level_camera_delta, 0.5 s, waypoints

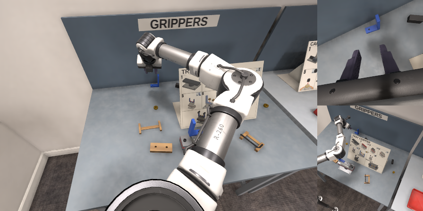R -40 440 653, 2 87 49, 100 0 -5, 38. Base. Camera 626, 0 74 68, 100 0 0

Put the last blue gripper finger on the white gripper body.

R517534589505480500500 B500500500
